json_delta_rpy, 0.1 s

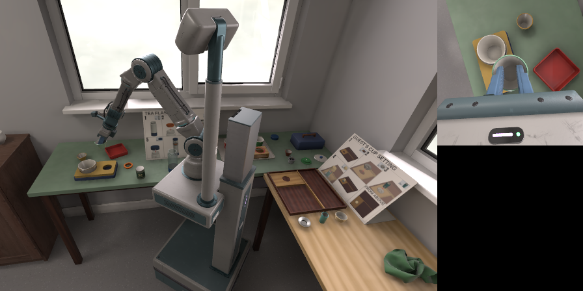R 612 101 178, 46 22 -86, 44 -90 0, 22. Base. Camera -393 771 917, 34 -75 -56, -89 -46 7

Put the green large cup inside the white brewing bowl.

{"arm": {"position": {"x": 6.5, "y": 19.5, "z": -15.4}, "rotation": {"roll": 0.1, "pitch": 0.3, "yaw": 2.2}, "grip": 0.24}}
